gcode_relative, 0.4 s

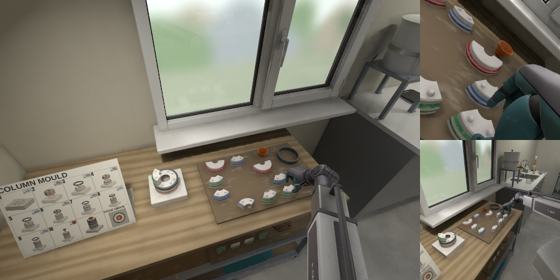R 691 89 88, 0 -1 -100, 79 61 0, 22, tips 15 19 122, 15 76 123, 7 36 87, -8 31 78, -18 32 70. Base. Camera 30 205 883, 68 30 -68, 40 -92 0

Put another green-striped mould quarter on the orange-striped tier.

G91 G1 X4.4 Y-4.7 Z-30.7 A-0.2 B0.3 C-0.7 S22.6
